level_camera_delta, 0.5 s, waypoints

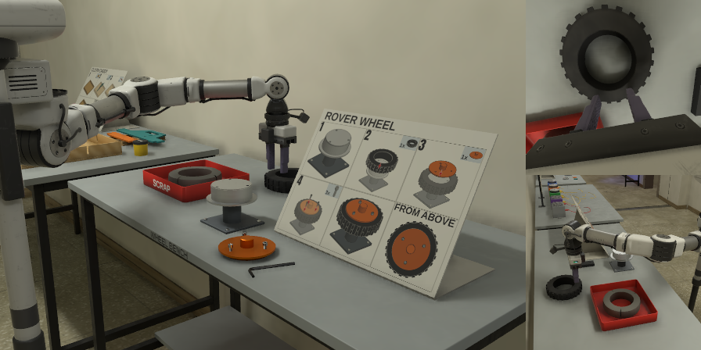R 39 370 1504, 1 100 0, 62 0 -78, 46. Base. Camera 438, 0 25 97, 100 0 0

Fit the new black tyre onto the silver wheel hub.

R503505569499500500500 B500500500
